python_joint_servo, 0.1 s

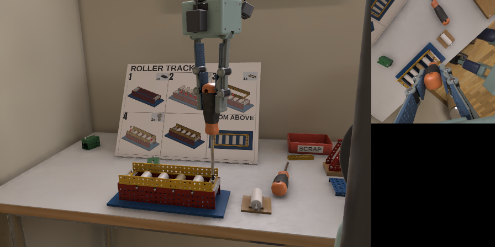R joints -21 0 -6 110 0 70 70, 393 97 226, 0 0 -100, -82 -57 -1, 31. Torso joints 256. Base. Camera -208 274 347, 95 -19 -26, -21 -98 -3
arm.servo_j([-0.360, 0.000, -0.099, 1.913, 0.001, 1.224, 1.228])
arm.gripper.move(0.031)
torso.move(0.256)
base.move(0.000, 0.000, 0.000)

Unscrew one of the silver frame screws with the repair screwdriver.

arm.servo_j([-0.353, 0.010, -0.093, 1.915, 0.002, 1.221, 0.729])
arm.gripper.move(0.022)
